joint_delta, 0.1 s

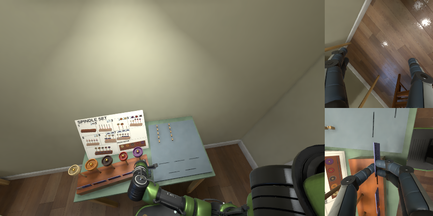R joints -63 -8 109 -49 -77 -129, 349 43 905, 24 -19 -95, -96 -17 -21, 0, tips 0 -12 146, 12 1 142, -12 1 142. L joints 88 20 67 -13 -96 -49, 112 749 826, 30 29 -91, -71 -57 -42, 126, tips 0 75 145, 12 -74 147, -12 -74 147. Torso joints 713. Base. Head -9 49. Camera 109 -8 1716, 65 -10 -75, -15 -99 0

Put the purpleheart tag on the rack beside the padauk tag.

R483537461502494510500t500507497i500495498m500495497 L500500500500500500500 B500500500
